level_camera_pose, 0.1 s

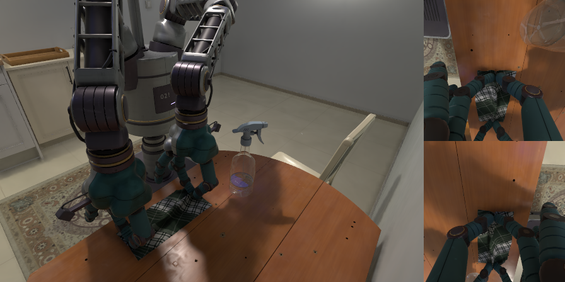R -195 527 387, -1 100 0, -77 -1 64, 0, tips 0 -16 232, 37 136 228, 0 10 236, -37 128 230. L -47 527 558, 0 100 0, 78 0 -63, 0, tips 0 18 232, 37 -137 227, 0 -10 235, -37 -124 232. Camera 1354, 1 53 85, 100 -2 0
R451632347499600500423499564000t500500500i500500500m500500500r500500500 L488632390500600500578500437000t500500500i500500500m500500500r500500500

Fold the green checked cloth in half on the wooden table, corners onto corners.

R451627347499600500423499564000t500515494i500507495m500478490r500496502 L488627390500600500578500437000t500486494i500496496m500522490
